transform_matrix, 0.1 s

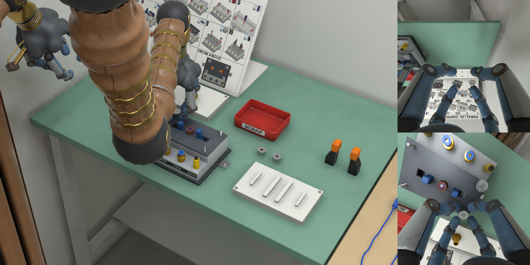R 549 84 78, 0 0 -100, 14 99 0, 31, tips 0 -25 179, 25 0 179, 0 25 179, -26 0 178. L 380 304 221, 46 6 -88, -72 61 -33, 50, tips 0 35 179, 35 0 179, 0 -35 179, -34 0 179. Base. Camera -348 -800 1102, 56 50 -66, 67 -74 0
right matrix: -0.989 0.145 0.000 0.549 0.145 0.989 -0.004 0.084 0.000 -0.004 -1.000 0.078; gripper: 0.031; thumb: 0.000 -0.025 0.179; index: 0.025 0.000 0.179; middle: 0.000 0.025 0.179; ring: -0.026 0.000 0.178
left matrix: -0.520 -0.718 0.462 0.380 -0.788 0.612 0.065 0.304 -0.329 -0.330 -0.885 0.221; gripper: 0.050; thumb: 0.000 0.035 0.179; index: 0.035 0.000 0.179; middle: 0.000 -0.035 0.179; ring: -0.034 0.000 0.179
base: 0.000 0.000 0.000

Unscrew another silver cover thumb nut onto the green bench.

right matrix: -0.845 0.535 -0.003 0.550 0.535 0.845 -0.004 0.084 0.000 -0.005 -1.000 0.078; thumb: 0.000 -0.026 0.178; index: 0.026 0.000 0.179
left matrix: -0.520 -0.718 0.462 0.380 -0.788 0.613 0.065 0.304 -0.330 -0.330 -0.885 0.221; gripper: 0.049; thumb: 0.000 0.034 0.178; index: 0.035 0.000 0.178; middle: 0.000 -0.034 0.178; ring: -0.034 0.000 0.178
